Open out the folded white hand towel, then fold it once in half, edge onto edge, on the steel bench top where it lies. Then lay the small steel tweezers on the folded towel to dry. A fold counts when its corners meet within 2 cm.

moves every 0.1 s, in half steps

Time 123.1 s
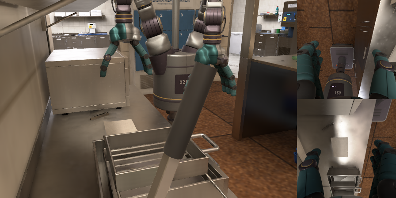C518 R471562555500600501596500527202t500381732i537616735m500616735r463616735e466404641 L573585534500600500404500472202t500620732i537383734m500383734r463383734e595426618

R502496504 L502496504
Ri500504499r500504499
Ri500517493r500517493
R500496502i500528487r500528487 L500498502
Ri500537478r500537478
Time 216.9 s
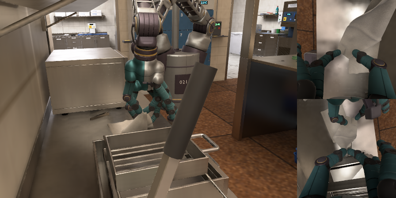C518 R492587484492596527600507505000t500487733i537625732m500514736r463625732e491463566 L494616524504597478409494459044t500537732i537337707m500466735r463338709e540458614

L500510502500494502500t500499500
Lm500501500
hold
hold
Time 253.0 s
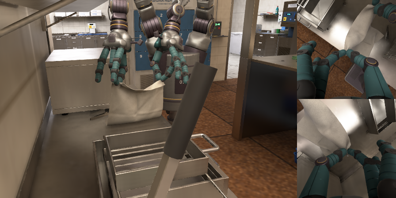C518 R462568530497595468470468410000t500487733i537625732m500514736r463625732e467405636 L515567546477588458423510563000t500513732i537376732m500487735r463376733e584409642

hold
hold
hold
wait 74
R506516481501512496500 L506518481502498500500
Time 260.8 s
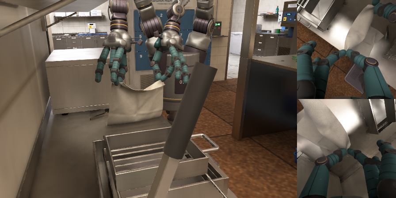C518 R462568529497595468469468410000t500487733i537625732m500514736r463625732e467405636 L515567546477588458423510563000t500513732i537376732m500487735r463376733e584409642

R511538458503524494500 L509540457504496499500e502542435
R512558438505532493500 L510558436508494497500t500490496m500516493
R515562430503534494500 L511562430508492499500m500515493
R513560432501536494500 L512560434508492499500t500489495m500518492
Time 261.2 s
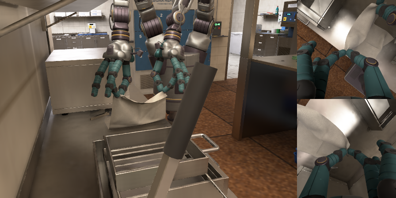C518 R465581516495596473447475419000t500487733i537625732m500514736r463625732e472412617 L517580532481591463420508559000t500513732i537376732m500487735r463376733e584419627

R512556438501536492500 L512558438506494499500t500487494m500521490
R512554440499536492500 L512554438506494499500t500485493m500523489
R511554440499536494500 L512554440506492499500t500483492m500526487
R513550440499532494500 L511552442504492499500t500482491m500528486
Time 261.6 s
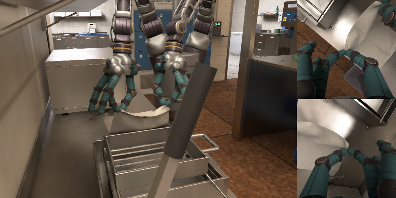C518 R467593503494597478426481436000t500487733i537625732m500514736r463625732e478423598 L520593519484594468417505556000t500512732i537376732m500488735r463376733e586434612

R511548444498528496500 L509550444504494499500t500481491m500530485
R510544450498526496500 L510546448504496499500e507572447
R512544450498524496500 L510544448502494500500e506572451
R510542450498526498500 L512544448502494500500e500574456
